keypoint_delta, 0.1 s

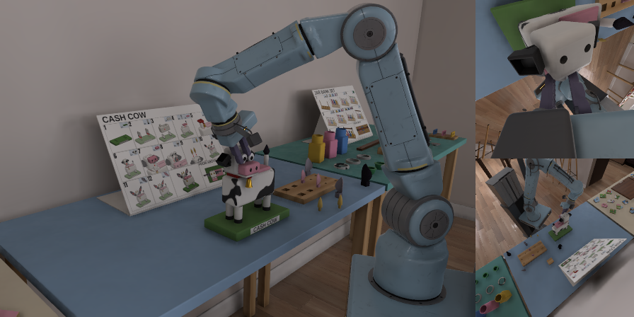R 11 256 927, 33 88 34, 57 -48 67, 19. Base. Camera 461, 0 27 96, 100 -2 0

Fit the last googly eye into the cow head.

R500500500505495506495504493 B500500500
